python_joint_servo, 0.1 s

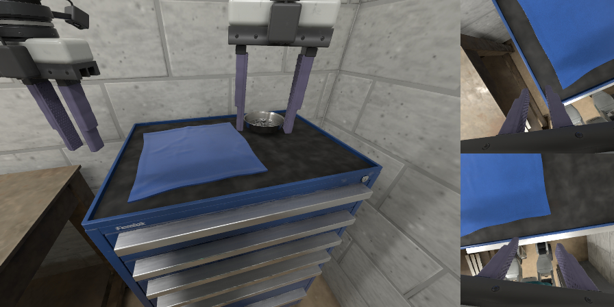R joints 136 31 -100 84 -52 106 -106, 418 -150 1118, 2 2 -100, -31 -95 -2, 73. L joints 122 27 -93 71 112 -110 29, 499 177 1079, 2 2 -100, -31 -95 -2, 32. Torso joints 253. Camera 156 -22 1242, 81 -20 -55, -24 -97 0
right.servo_j([2.379, 0.533, -1.750, 1.474, -0.901, 1.846, -1.843])
right.gripper.move(0.073)
left.servo_j([2.131, 0.472, -1.626, 1.236, 1.963, -1.921, 0.499])
left.gripper.move(0.032)
torso.move(0.253)

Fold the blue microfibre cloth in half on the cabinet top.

right.servo_j([2.338, 0.504, -1.831, 1.369, -0.958, 1.775, -1.732])
right.gripper.move(0.033)
left.servo_j([2.156, 0.387, -1.716, 1.142, 1.978, -1.857, 0.217])
